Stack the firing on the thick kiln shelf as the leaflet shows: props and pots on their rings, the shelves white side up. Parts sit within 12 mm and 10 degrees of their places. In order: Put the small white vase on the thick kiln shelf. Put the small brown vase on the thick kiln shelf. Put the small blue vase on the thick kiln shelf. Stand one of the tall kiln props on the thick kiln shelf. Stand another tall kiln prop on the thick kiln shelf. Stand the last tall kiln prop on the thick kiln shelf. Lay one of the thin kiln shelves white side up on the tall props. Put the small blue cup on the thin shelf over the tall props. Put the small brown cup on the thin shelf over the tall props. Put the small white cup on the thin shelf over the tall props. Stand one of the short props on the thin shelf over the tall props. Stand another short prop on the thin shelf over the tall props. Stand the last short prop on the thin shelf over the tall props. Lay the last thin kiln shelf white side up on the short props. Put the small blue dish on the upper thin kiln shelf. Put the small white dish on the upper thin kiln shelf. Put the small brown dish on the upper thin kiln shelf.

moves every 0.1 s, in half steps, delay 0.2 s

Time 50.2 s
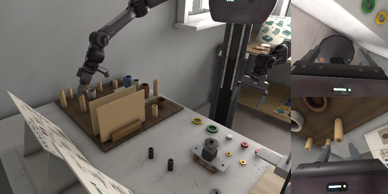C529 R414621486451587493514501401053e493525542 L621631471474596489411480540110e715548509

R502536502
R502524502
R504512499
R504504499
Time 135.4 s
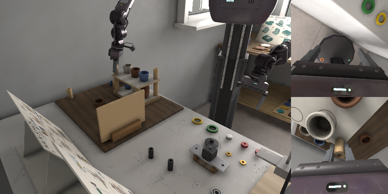C529 R456611534483599503486500401027e497491578 L621631470474596489411480540110e714548508

hold
hold
hold
hold
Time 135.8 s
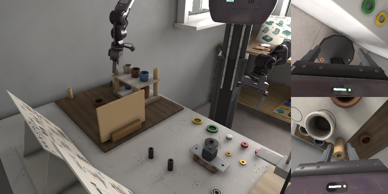C529 R456611533483599503486500401042e497491578 L621631470474596489411480540110e714548508

hold
hold
hold
R502480500500500500514
R502458500
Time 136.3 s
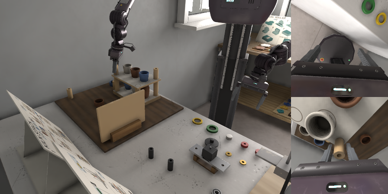C529 R456611534483599502486500401039e497491578 L621631470474596489411480540110e714548508

R502438500
R502430502500504498500
R501438508499514494500
R498454514498526488500
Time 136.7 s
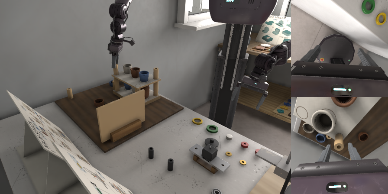C529 R456601533483599502486500401053e499487580 L621631470474596489411480540110e714548508

R497470519496538485500
R499484520493546481500
R499496522491552479500
R499506522489552480500
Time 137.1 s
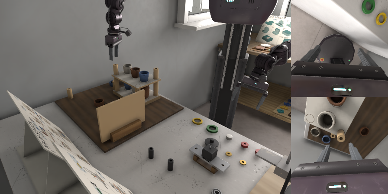C529 R455592536494600502463500407053e501483582 L621631470474596489411480540110e714548508

R499518520485552482500
R497530521483552484500
R495544519483552484500
R495554519482550487500
